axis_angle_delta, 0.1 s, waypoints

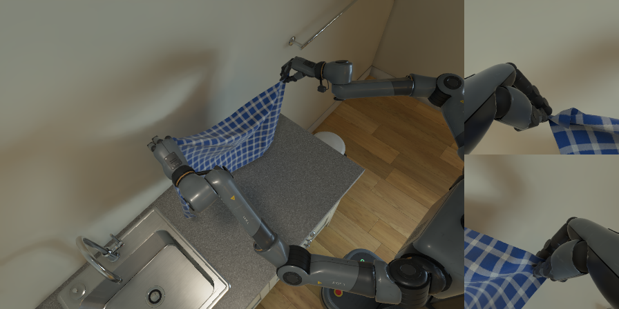R 795 -134 1332, 52 30 -80, 84 3 55, 0, tips 15 41 125, 24 51 125, 6 53 126, -13 47 121. L 810 411 1499, 81 -7 -58, -57 9 -82, 0, tips 13 -43 123, 23 -47 124, 6 -50 126, -13 -47 121. Camera 250 567 2276, 42 -30 -86, -71 -70 -11

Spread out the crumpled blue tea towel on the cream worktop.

right position: 3.5 -0.8 4.0; rotation: -0.74 -0.40 -0.54 8.3; gripper: 0.1; thumb: 0.7 3.8 -1.9; index: -0.2 -2.1 -1.0; middle: 0.0 -1.4 -0.7; ring: 0.0 0.0 0.0
left position: 2.9 1.4 -4.0; rotation: 0.07 -0.22 0.97 9.0; gripper: 0.1; thumb: 0.9 -3.2 -1.7; index: -0.2 1.8 -0.9; middle: 0.0 1.3 -0.7; ring: 0.0 0.0 0.0
